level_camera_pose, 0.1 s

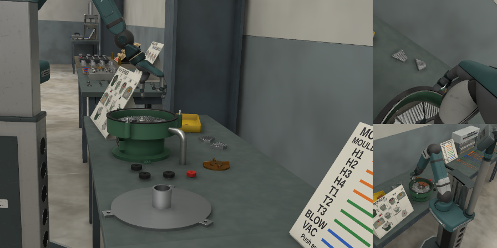R -116 268 1632, 0 100 0, 100 0 -1, 40, tips 15 9 124, 15 85 126, 6 43 74. Base. Camera 482, 1 23 97, 100 -4 0
R471567658500600500600500499040t500500500i500500500m500500500 B500500500

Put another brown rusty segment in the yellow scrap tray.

B532499441
